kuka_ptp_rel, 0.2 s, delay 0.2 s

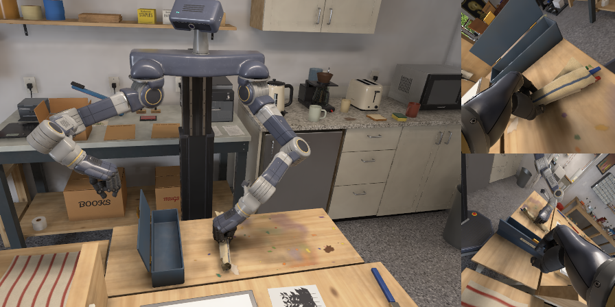R joints 65 76 -71 70 113 -99 -81, 464 -330 229, 0 9 -100, 0 100 9, 5, tips 15 32 124, 15 61 126, 6 44 74, -10 40 66, -21 39 59. L joints 28 52 -80 69 84 -63 -61, 485 21 19, 0 -1 -100, 2 100 -1, 5, tips 13 -31 125, 16 -58 124, 7 -44 69, -10 -41 62, -21 -39 56. Torso joints 664. Base. Camera 1335 -173 777, -87 21 -44, 21 98 5

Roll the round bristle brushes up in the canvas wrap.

R: GRIP(5.9)
L: GRIP(0.0)
L: SET_thumb({thumb_x 0.2, thumb_y -2.8, thumb_z -1.0})
L: SET_index({index_x 0.3, index_y 1.2, index_z -0.5})
L: SET_ring({ring_x 0.0, ring_y -1.0, ring_z -0.6})
L: SET_little({little_x -0.1, little_y -0.8, little_z -1.0})
